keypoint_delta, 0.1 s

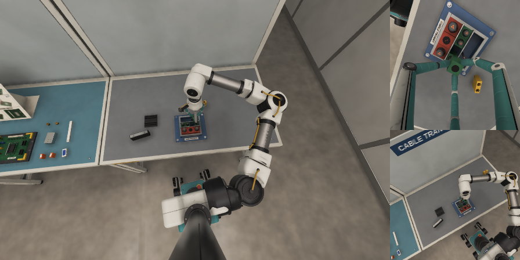R -3 798 396, 0 100 0, -10 0 100, 29, tips 0 -19 198, 19 10 199, -20 11 199. Base. Camera 944, 0 93 36, 100 0 0

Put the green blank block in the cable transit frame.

R484507492496499512499500483t500502499i492497498m508498498 B500500500
